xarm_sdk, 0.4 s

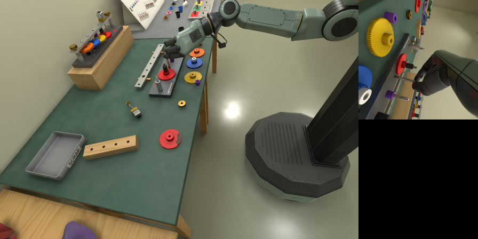R 686 45 914, 88 -20 -43, 27 96 10, 0, tips 20 45 148, 22 67 150, 8 55 76, -14 51 67. Base. Camera 450 665 1310, 24 -58 -78, -97 -20 -15
arm.set_servo_cartesian([686.4, 45.3, 914.0, 167.3, 63.8, 153.0])
arm.set_gripper_position(0)
arm.move_thumb(20.1, 45.3, 148.3)
arm.move_index(22.1, 66.7, 149.8)
arm.move_middle(8.0, 54.5, 76.0)
arm.move_ring(-13.6, 51.4, 67.4)
base.move(0.0, 0.0, 0.0)

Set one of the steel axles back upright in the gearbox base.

arm.set_servo_cartesian([685.8, 44.9, 909.9, 167.4, 63.8, 153.1])
arm.set_gripper_position(1)
arm.move_thumb(22.3, 56.3, 145.0)
arm.move_index(23.6, 55.5, 145.8)
arm.move_middle(8.0, 54.5, 75.8)
arm.move_ring(-13.5, 50.5, 67.9)
